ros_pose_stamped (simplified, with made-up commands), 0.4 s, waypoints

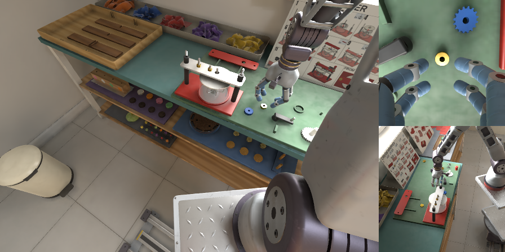R 716 -152 55, 0 0 -100, 69 72 0, 34, tips 18 -25 146, 18 25 147, -18 25 147, -18 -25 146. Head -5 56. Camera 301 184 534, 55 -5 -83, -9 -100 0
pose: {position: {x: 0.7156, y: -0.1520, z: 0.0547}, orientation: {x: -0.374, y: -0.928, z: 0.001, w: 0.002}}
gripper: {position: 0.0344}
thumb: {thumb_x: 0.0184, thumb_y: -0.0250, thumb_z: 0.1461}
index: {index_x: 0.0184, index_y: 0.0254, index_z: 0.1470}
middle: {middle_x: -0.0184, middle_y: 0.0251, middle_z: 0.1467}
ring: {ring_x: -0.0184, ring_y: -0.0253, ring_z: 0.1464}
head: {pan: -0.086, tilt: 0.986}

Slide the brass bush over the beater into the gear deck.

pose: {position: {x: 0.7157, y: -0.1520, z: 0.0335}, orientation: {x: -0.374, y: -0.928, z: 0.001, w: 0.001}}
thumb: {thumb_x: 0.0184, thumb_y: -0.0249, thumb_z: 0.1461}
index: {index_x: 0.0184, index_y: 0.0249, index_z: 0.1465}
middle: {middle_x: -0.0184, middle_y: 0.0252, middle_z: 0.1466}
ring: {ring_x: -0.0184, ring_y: -0.0254, ring_z: 0.1464}
